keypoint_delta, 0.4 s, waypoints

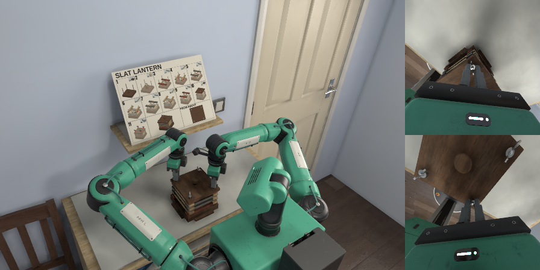R 89 979 1019, 0 100 0, 24 0 97, 10. L -76 978 1056, 0 100 0, 24 0 97, 10. Base. Camera 1139, 2 58 82, 100 -4 0

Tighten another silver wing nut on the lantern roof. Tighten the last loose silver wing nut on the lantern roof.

R499500501493500517510500481 L500500501509500481491500516 B500500500
